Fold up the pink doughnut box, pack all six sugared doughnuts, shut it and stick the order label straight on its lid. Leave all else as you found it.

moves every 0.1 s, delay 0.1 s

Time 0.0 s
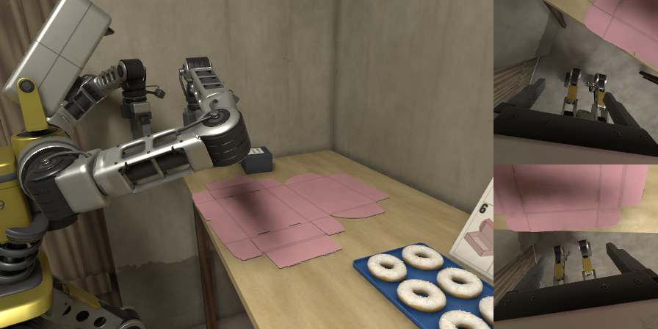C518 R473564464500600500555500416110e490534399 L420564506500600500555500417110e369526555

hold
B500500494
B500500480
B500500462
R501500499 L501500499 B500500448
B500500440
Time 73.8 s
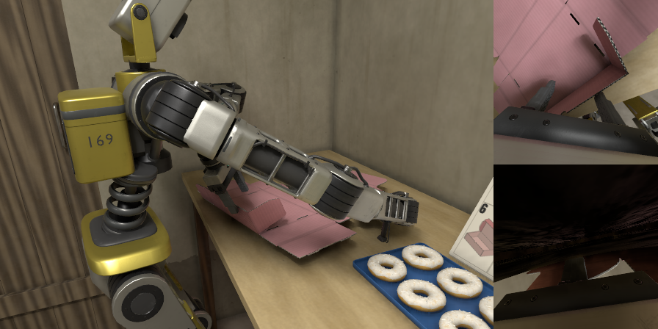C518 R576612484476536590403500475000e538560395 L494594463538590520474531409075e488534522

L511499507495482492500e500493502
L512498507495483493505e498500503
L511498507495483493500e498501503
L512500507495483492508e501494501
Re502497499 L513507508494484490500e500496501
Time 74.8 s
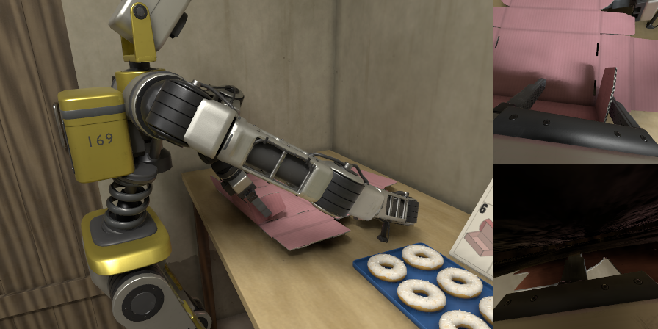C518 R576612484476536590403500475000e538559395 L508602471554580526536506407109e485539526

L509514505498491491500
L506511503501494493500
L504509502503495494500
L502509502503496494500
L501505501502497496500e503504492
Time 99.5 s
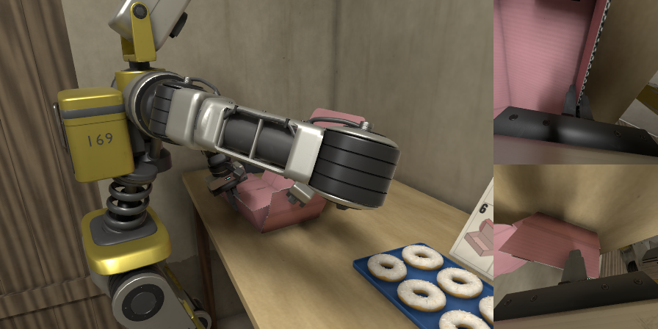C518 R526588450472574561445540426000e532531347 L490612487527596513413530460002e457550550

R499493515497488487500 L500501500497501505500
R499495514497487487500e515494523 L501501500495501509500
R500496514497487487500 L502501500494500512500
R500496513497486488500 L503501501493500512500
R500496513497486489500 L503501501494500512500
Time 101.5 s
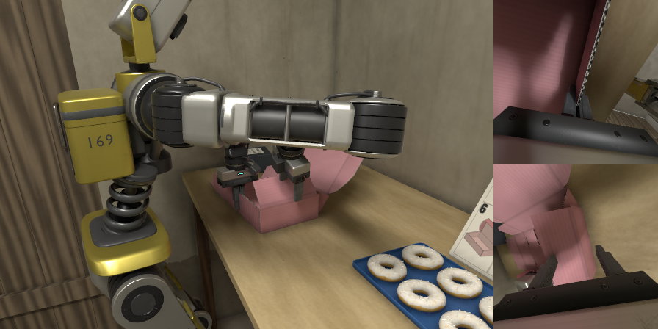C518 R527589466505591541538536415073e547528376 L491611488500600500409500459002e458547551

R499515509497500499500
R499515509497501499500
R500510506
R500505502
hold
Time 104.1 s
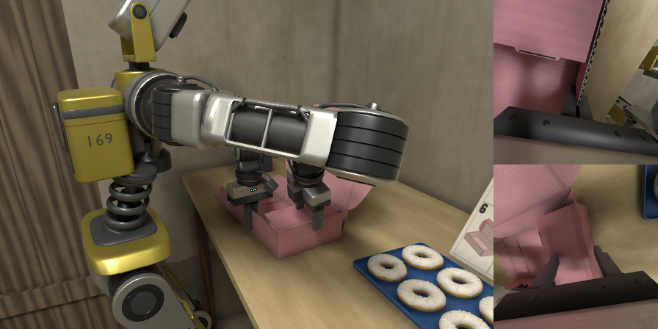C518 R535598440507593537539532414066e535527351 L500611457500600500409500458002e480553526

L501501499
hold
L501501499500501500527
hold
L501501499
hold
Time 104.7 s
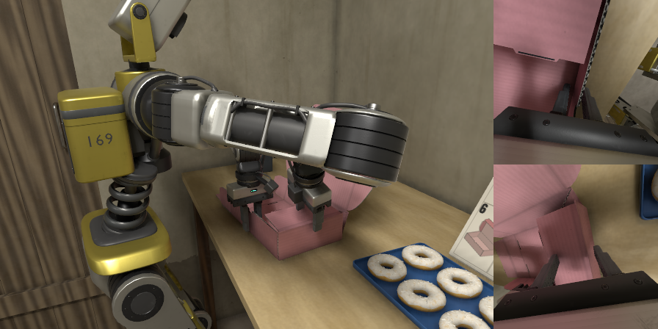C518 R535598440507593537539532414066e535527350 L500612456500600500409500459029e480553525

L500497500500500500506
L500481500
L500465500500500500504
L500460502
L498464507499500501500
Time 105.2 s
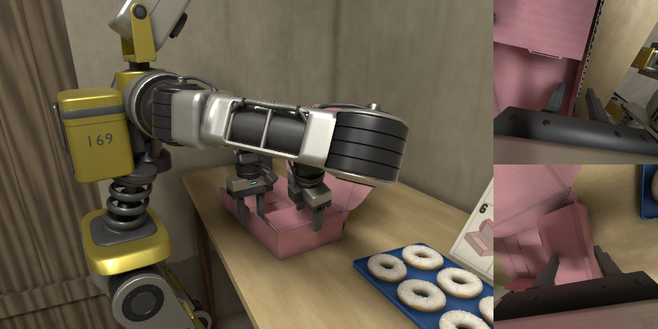C518 R535598440507593537539532414066e535527351 L500602456500600500409500459039e482548526

L496477520495500501500
L495490533492499502500
L495496539491499502500
L495498540491499502505
L495498540491499502500
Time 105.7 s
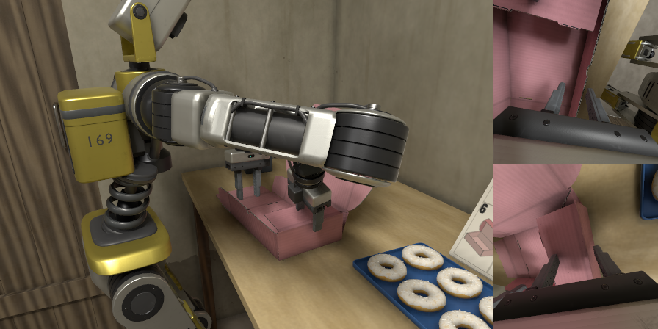C518 R535598440507593537539532414066e535527351 L498593470498599489409493458039e468545544

L495498541491499501500
L496497542491499501500
L496498541491499502500
L497498540491499502500
L497497540492499502503
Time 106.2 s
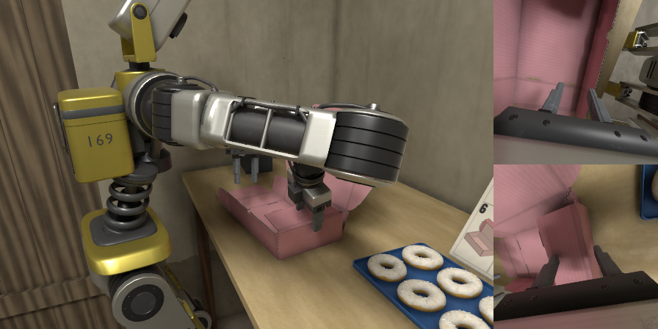C518 R535598440507593537539532414066e535527351 L497591492495596472411483459044e445543558

L499498539492499502500
L504500537492499501496
L514503534493499501500
L523506532493499501500e508499498
L527507530493499502500
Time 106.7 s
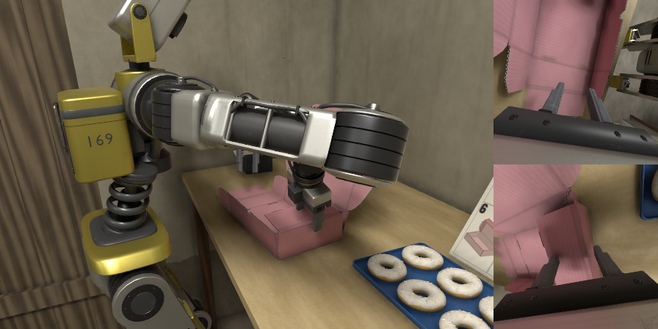C518 R535598440507593537539532414066e536527351 L501591512492590458412474460043e438541560

L528507530494499501500
L527507530494499501500
L527507531494499501500
L528507531494499501500
L527507529495499501500
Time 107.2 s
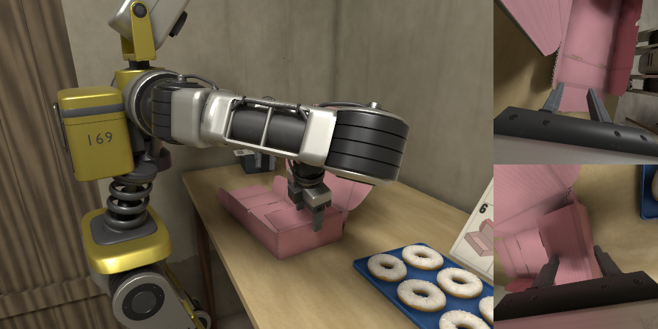C518 R535598440507593537539532414066e536527351 L516595528490584446414466463043e451544555

L517505518497499500500
L506502507
L501500501501500500500
hold
L501502499501500500494
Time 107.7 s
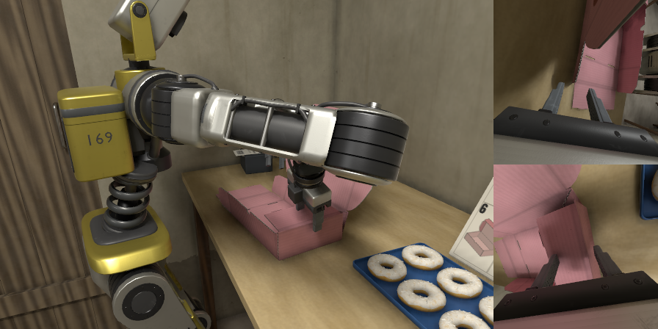C518 R535598440507593537539532414066e536527351 L522597534490581443414464464043e457544552

L499510493
L498518487500500500493
L498522484
L499522484500500500494
L499522484e499508498
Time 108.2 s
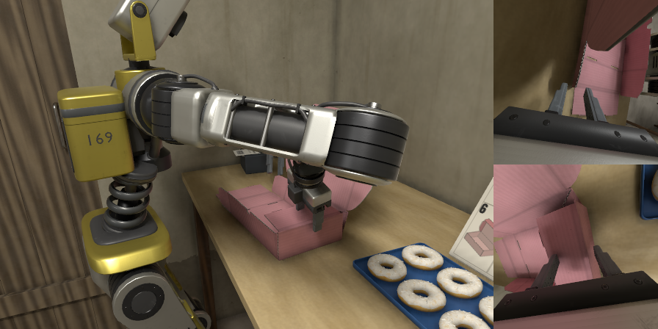C518 R535598440507593537539532414066e536527351 L521604529490582443414464464026e456548551

L499520486
L499512492
L499504497
hold
L501500500500500500474
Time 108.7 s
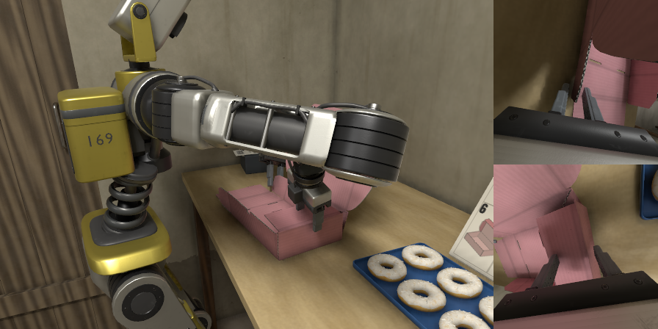C518 R535598440507593537539532414066e536527351 L520611524490582443414464464026e456550550

hold
hold
hold
L499500499499500501500
L498499499501500497500
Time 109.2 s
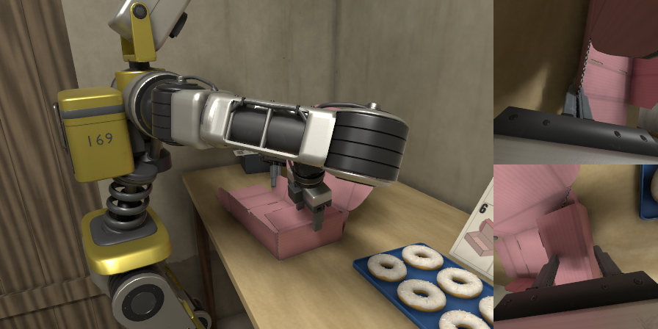C518 R535598440507593537539532414066e535527350 L521611524492582444414466463002e455550551

L497498499504501493500
L498498499506501490500
R500503499 L498499498506500489500
L497500499506500489500
L497499499506500489500
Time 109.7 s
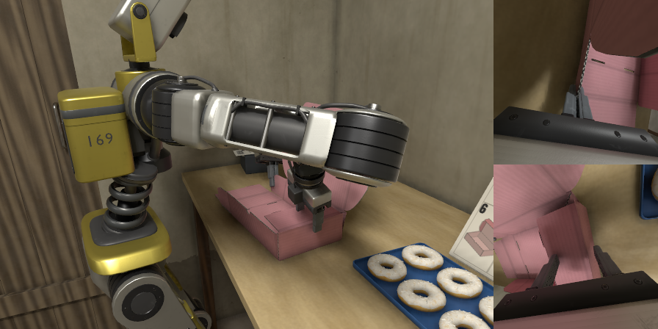C518 R535598440507593537539531413066e536527351 L520610524505587451410483461002e445550555

L498499499506501489500
L498499499506501489500
L499500499504500493500
hold
hold
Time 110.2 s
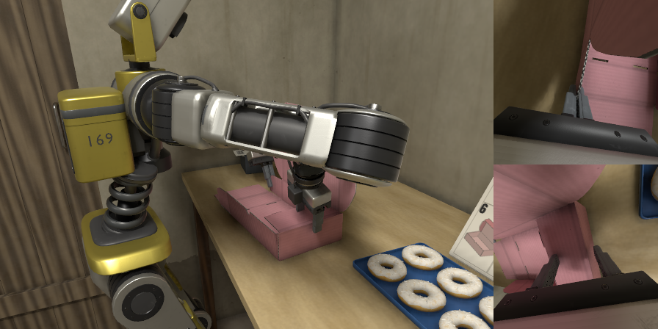C518 R535598440507593536539531413066e536527351 L519610523520588458408502461002e437549558

R499502502499499501504
R499504503497498501500
R498505504497497501500
R497505504496497501495
R497508502493498500500e509499517
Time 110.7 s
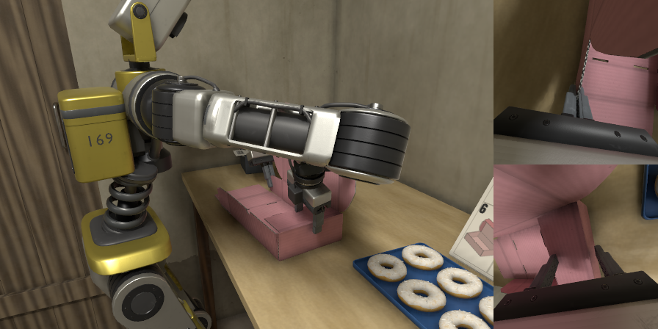C518 R534600441504594533541529414070e538528355 L519610523520588458408502461002e438549558

R497511500491499499492e510499521
R497513498490499499500
R497513499491499500500
R497509499494499501500
hold
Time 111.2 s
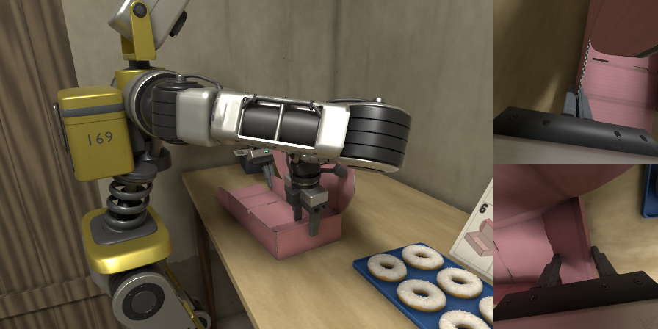C518 R533605441504598518543515411057e542528364 L519610523520588458408502460002e437549558

R499502500
hold
R500502500499500500490
R499506497497501500500
R499510496494501500490
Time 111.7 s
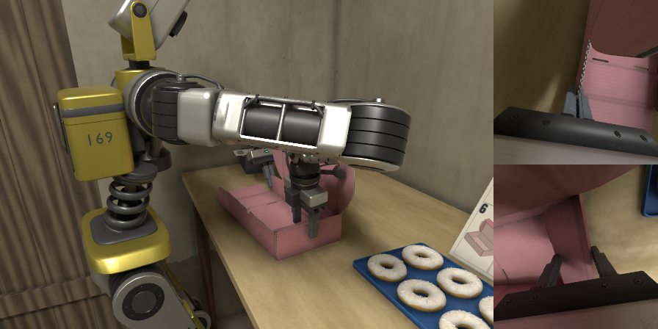C518 R533605440503599515543512411049e543528365 L519610523520588458408502460002e437549558

R499513494492500501490
R500513494492500502490
R500511494493500503488
R500510495494500503500 L500500499
hold
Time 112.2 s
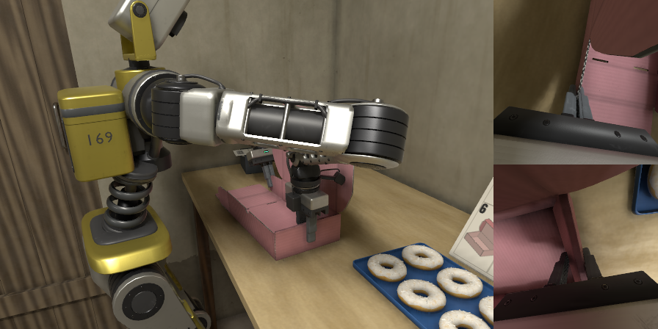C518 R533610437501600502542501409027e545529370 L519610523520588458408502460002e438549558

hold
hold
R501502497500500500490
R501503496500500500490
R502503495499500500490
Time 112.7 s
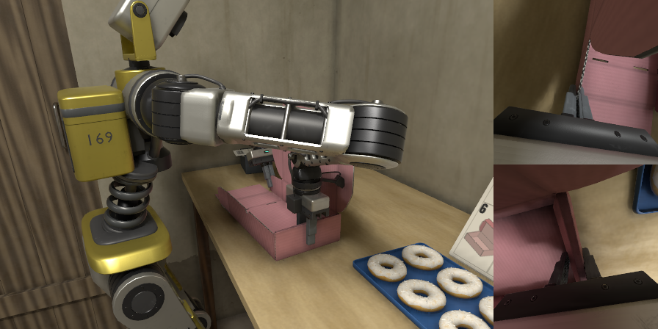C518 R533610437500600501542501409024e544529369 L519610523520588458408502461002e438549558

R502504494498500499490
R502504494498500499490
R502504494498500499490
R502504495497500499490
R502504495497500498490
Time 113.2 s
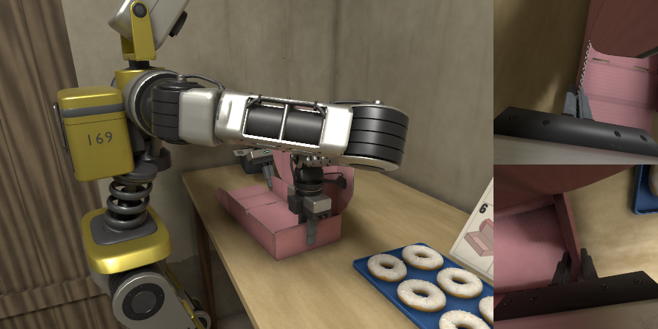C518 R533610436499600503543503410019e544529368 L519610523520588458408502461002e438549557

R501504496497500498491
R501504497497500499492
R501504497497500499492
R501504497498500499492
R500504498498500499494
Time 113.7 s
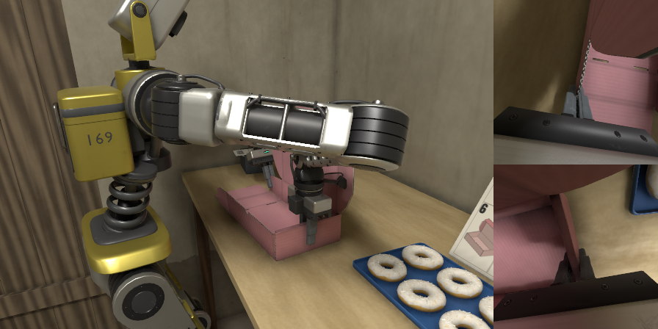C518 R534610435500600501542501409010e544529368 L519610523520589458408502461002e438549557

R500504499498500499495
R500504499499500500495
hold
hold
R499506500
R499508500
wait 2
